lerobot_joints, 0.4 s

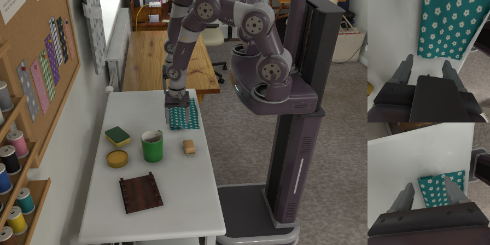R joints 5 26 38 102 0 14 -95, 383 -219 53, -1 0 -100, -100 0 1, 70. L joints -26 27 42 93 0 18 -65, 380 34 52, 1 0 -100, -100 1 -1, 70. Torso joints 728. Base. Camera 435 1219 833, -6 -83 -56, -100 7 -1
{"right_j1.pos": 5.3, "right_j2.pos": 26.3, "right_j3.pos": 38.0, "right_j4.pos": 102.0, "right_j5.pos": -0.1, "right_j6.pos": 14.5, "right_j7.pos": -95.2, "right_grip.pos": 74, "left_j1.pos": -25.8, "left_j2.pos": 26.6, "left_j3.pos": 41.5, "left_j4.pos": 93.0, "left_j5.pos": -0.3, "left_j6.pos": 18.3, "left_j7.pos": -64.7, "left_grip.pos": 74, "t1.pos": 728.4, "forward.pos": 0.0, "left.pos": 0.0, "turn_left.pos": 0.0}

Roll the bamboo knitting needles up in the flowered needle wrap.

{"right_j1.pos": 5.2, "right_j2.pos": 30.4, "right_j3.pos": 39.2, "right_j4.pos": 99.1, "right_j5.pos": -2.4, "right_j6.pos": 11.7, "right_j7.pos": -92.9, "right_grip.pos": 74, "left_j1.pos": -25.7, "left_j2.pos": 31.1, "left_j3.pos": 42.0, "left_j4.pos": 89.6, "left_j5.pos": -0.4, "left_j6.pos": 16.7, "left_j7.pos": -64.7, "left_grip.pos": 74, "t1.pos": 728.4, "forward.pos": -0.1, "left.pos": 0.1, "turn_left.pos": 0.0}
